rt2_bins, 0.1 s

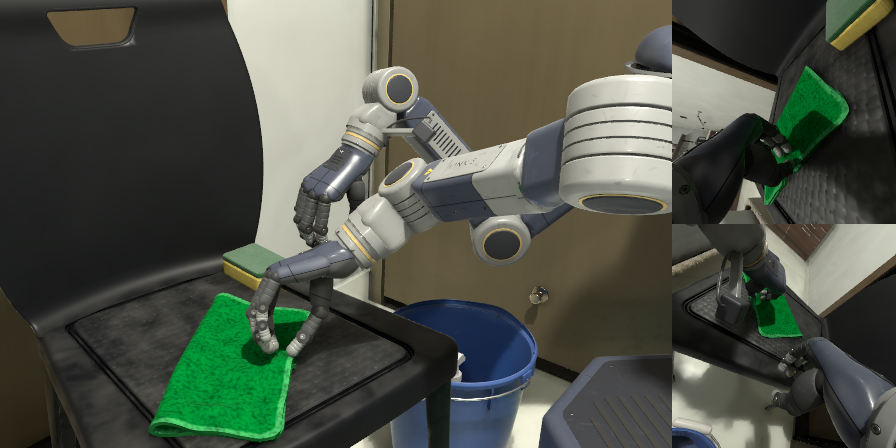R 560 -190 504, 0 0 -100, 82 57 0, 29, tips 14 25 124, 21 69 126, 4 69 125, -13 70 122, -27 71 110. L 639 25 467, 25 39 -88, -95 25 -16, 11, tips 15 -35 123, 21 -60 125, 4 -61 125, -13 -61 122, -27 -63 109. Camera 626 703 904, -7 -92 -38, -100 7 0

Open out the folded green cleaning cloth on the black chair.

0 128 128 128 128 128 128 177 128 128 128 128 128 128 128 128 128 128 128 128 128 128 128 128 128 126 128 128 128 251 128 129 129 128 128 128 128 128 128 128 130 128 128 130 128
